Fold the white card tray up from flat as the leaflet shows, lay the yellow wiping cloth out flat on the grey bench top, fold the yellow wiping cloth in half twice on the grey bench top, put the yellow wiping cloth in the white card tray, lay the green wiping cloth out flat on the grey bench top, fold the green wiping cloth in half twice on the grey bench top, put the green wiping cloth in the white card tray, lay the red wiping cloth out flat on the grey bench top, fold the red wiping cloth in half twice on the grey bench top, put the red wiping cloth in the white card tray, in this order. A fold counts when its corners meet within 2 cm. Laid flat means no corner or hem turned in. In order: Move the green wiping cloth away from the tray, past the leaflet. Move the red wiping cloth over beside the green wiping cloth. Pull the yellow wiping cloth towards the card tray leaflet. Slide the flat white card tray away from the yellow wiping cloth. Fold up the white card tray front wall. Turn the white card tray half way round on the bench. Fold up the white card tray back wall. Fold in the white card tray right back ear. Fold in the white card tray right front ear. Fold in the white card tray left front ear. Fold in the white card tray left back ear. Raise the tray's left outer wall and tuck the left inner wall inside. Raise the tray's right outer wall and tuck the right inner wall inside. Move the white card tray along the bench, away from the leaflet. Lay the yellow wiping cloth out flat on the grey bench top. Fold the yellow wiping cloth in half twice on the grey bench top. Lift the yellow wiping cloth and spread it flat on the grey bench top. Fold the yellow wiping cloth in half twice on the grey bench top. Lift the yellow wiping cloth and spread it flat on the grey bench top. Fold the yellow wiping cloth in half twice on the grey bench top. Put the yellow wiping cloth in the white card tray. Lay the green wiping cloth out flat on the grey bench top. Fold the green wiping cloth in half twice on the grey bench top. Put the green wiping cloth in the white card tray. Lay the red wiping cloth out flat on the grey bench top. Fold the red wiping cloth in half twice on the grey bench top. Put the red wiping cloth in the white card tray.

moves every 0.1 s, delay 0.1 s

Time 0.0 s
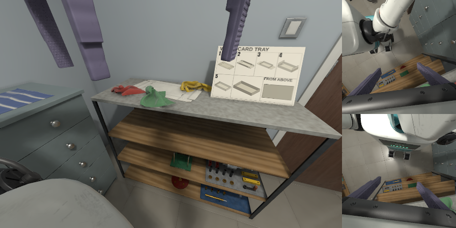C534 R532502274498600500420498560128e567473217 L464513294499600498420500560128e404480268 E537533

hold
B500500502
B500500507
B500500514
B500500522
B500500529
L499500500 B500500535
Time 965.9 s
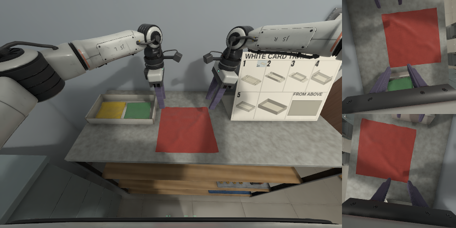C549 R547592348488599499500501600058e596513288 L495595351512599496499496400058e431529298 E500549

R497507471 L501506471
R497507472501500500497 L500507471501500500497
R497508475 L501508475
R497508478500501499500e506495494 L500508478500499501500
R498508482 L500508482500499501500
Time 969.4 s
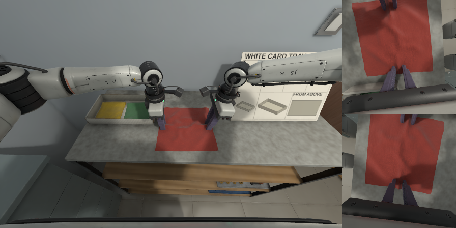C549 R545609328489599503502498600023e605514284 L495613330511599501500501400023e418536295 E500549

hold
L500503500500500500500
hold
hold
hold
R500503500499500500496 L500503500500500500496
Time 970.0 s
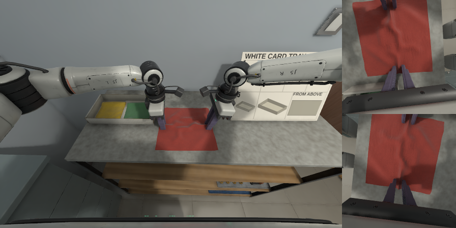C549 R545609328489599502501498600019e605514284 L495613330511599501500501400019e419536296 E500549

hold
L500503500499500500496
R500503500500500500500
hold
L499503500500500500500
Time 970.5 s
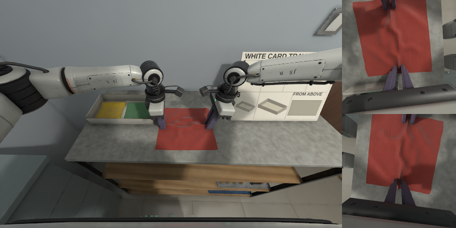C549 R545609328489599502501498600015e605514284 L495613330511599500500500400016e419536296 E500549

R500503499499500500496 L500503500500500500495
hold
hold
R500503499500500500497 L500503500500500500497
R500503499500500500497
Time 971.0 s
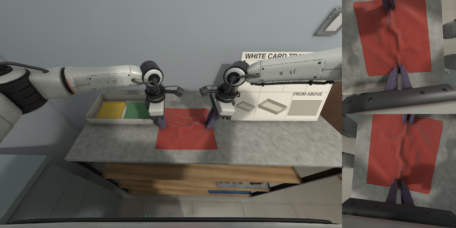C549 R545609328489599502501498600008e605514284 L495613330511599501500501400006e419536296 E500549

L500502500
hold
R501502499499500500495 L500502500500500500495
hold
R500501500
hold
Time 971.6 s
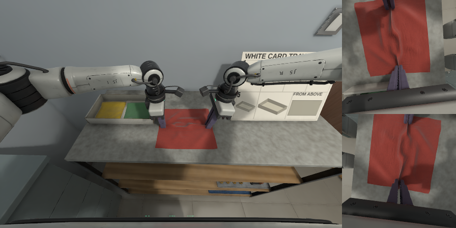C549 R545609328489599502501498600007e605514284 L495613330511599501500501400002e419536295 E500549

L500502500499500500500
hold
hold
hold
R502497500 L500497499
